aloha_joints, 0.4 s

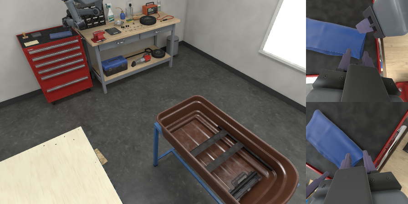R joints 9 -7 -23 79 10 -63 -6, 541 -31 1047, 41 14 -90, 34 -94 0, 36. L joints -13 -9 -12 96 -7 -47 -18, 459 34 1047, 57 -34 -75, -51 -86 0, 36. Torso joints 753. Base. Camera -1779 1496 2049, 40 -62 -68, -84 -55 0
[-0.229, -0.150, -0.218, 1.678, -0.116, -0.812, -0.311, 0.38, 0.156, -0.116, -0.400, 1.373, 0.169, -1.102, -0.108, 0.38, 0.753, 0.000, 0.000, 0.000]

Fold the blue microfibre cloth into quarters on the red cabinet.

[-0.184, -0.151, -0.210, 1.557, -0.117, -0.734, -0.312, 0.38, 0.196, -0.139, -0.378, 1.232, 0.145, -1.006, -0.099, 0.38, 0.753, 0.000, 0.000, 0.000]
